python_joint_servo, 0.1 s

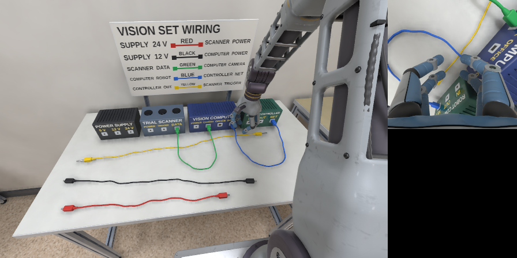R joints 12 31 111 3 39 -50, 786 -97 918, 1 4 -100, 82 57 3, 31, tips 19 -24 146, 18 23 146, -18 23 146, -18 -23 146. Torso joints 416. Base. Head -7 43. Camera 292 180 1392, 73 -9 -68, -12 -99 0
arm.servo_j([0.208, 0.537, 1.935, 0.061, 0.674, -0.867])
arm.gripper.move(0.031)
arm.move_thumb(0.019, -0.024, 0.146)
arm.move_index(0.018, 0.023, 0.146)
arm.move_middle(-0.018, 0.023, 0.146)
arm.move_ring(-0.018, -0.023, 0.146)
torso.move(0.416)
base.move(0.000, 0.000, 0.000)
head.move(-0.122, 0.752)

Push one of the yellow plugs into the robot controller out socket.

arm.servo_j([0.267, 0.537, 1.945, 0.050, 0.637, -0.648])
arm.gripper.move(0.030)
arm.move_thumb(0.019, -0.023, 0.146)
arm.move_index(0.018, 0.024, 0.146)
arm.move_middle(-0.018, 0.023, 0.147)
head.move(-0.123, 0.751)
